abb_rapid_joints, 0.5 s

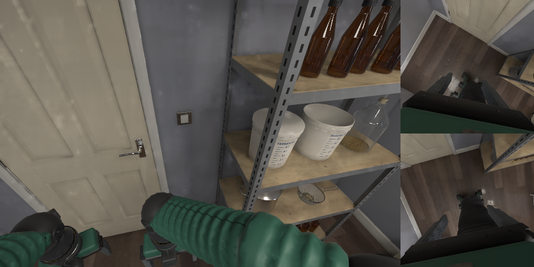R joints -36 3 5 120 0 57 42, 311 23 239, 0 0 -100, 0 -100 0, 110. L joints -31 -13 -37 134 -14 47 21, 359 254 241, 17 5 -98, 30 -95 0, 83. Torso joints 745. Base. Head -12 37. Camera 117 -16 832, 78 -16 -61, -20 -98 0
T_ROB_R: MoveAbsJ [-36.0,3.3,5.5,119.5,-0.4,57.3,41.7], vmax, fine, tool0;
T_ROB_R: g_MoveTo 110.0;
T_ROB_L: MoveAbsJ [-31.4,-12.9,-36.5,134.2,-13.6,46.8,20.7], vmax, fine, tool0;
T_ROB_L: g_MoveTo 82.7;
Set_torso [745.1];
Set_base [0.0,0.0,0.0];
Set_head [-11.6,37.3];

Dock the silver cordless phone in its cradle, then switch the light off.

T_ROB_R: MoveAbsJ [-36.0,3.1,5.5,119.7,-0.5,57.3,41.8], vmax, fine, tool0;
T_ROB_L: MoveAbsJ [-31.3,-13.2,-36.4,134.4,-13.8,46.9,20.9], vmax, fine, tool0;
Set_base [137.0,11.2,0.0];
Set_head [-11.8,37.2];
